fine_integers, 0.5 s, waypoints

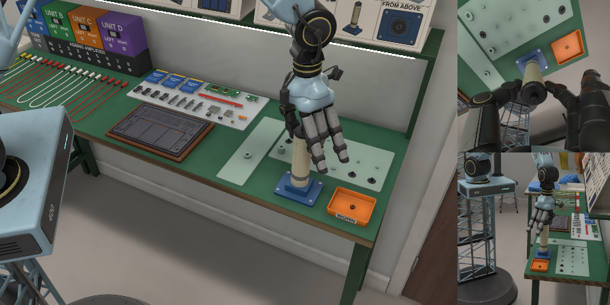R 703 116 171, 1 -3 -100, 35 -94 3, 38, tips 0 -33 176, 30 103 173, 0 29 178, -30 103 173. Base. Camera 435 -570 773, 10 74 -66, 98 -18 -6
70261,11598,17148,30599,5454,138,3832,0,-3263,17551,3034,10304,17339,0,2900,17767,-3034,10302,17340,0,0,0

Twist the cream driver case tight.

70310,11674,17175,29405,-9959,-227,2399,0,-1163,16851,3034,10873,16953,0,-255,16562,-3034,10870,16954,68,2,5
